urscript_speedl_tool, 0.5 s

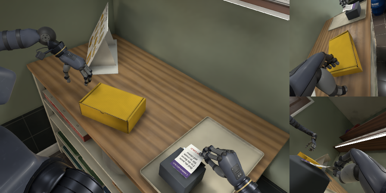R 225 666 460, -55 41 73, -25 -91 33, 0, tips 15 42 123, 23 52 125, 6 52 125, -10 42 56, -22 41 51. L -280 617 800, -3 100 1, -99 -3 14, 65, tips 15 -7 124, 21 -87 125, 4 -87 125, -12 -88 122, -27 -89 109. Base. Camera 1653, 2 66 75, 100 -3 0

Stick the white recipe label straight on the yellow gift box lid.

speedl(in_tool([0.005, 0.022, -0.012, 0.00, 0.00, 0.00]), a=5) # right
rq_move(255) # right
set_thumb([0.000, 0.000, 0.000]) # right
set_index([0.000, 0.000, 0.000]) # right
set_middle([0.000, 0.000, 0.000]) # right
set_ring([0.000, 0.000, 0.000]) # right
set_little([0.000, 0.000, 0.000]) # right
speedl(in_tool([0.000, 0.000, 0.000, 0.00, 0.00, 0.00]), a=5) # left
rq_move(81) # left
set_thumb([0.000, 0.000, 0.000]) # left
set_index([0.000, 0.000, 0.000]) # left
set_middle([0.000, 0.000, 0.000]) # left
set_ring([0.000, 0.000, 0.000]) # left
set_little([0.000, 0.000, 0.000]) # left
set_base([0.000, 0.000, 0.000])
